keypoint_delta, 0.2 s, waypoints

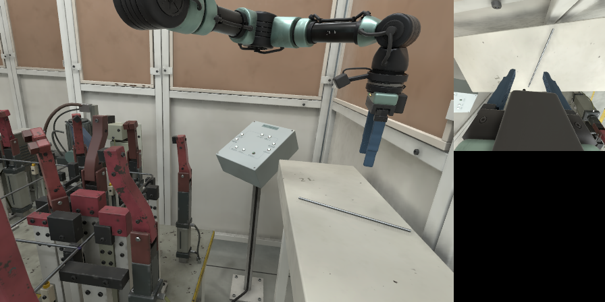R 313 164 550, 3 99 11, -31 11 -94, 60. Camera 1173, 2 30 95, 100 -5 0

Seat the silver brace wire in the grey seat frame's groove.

R515527467516499496495501505
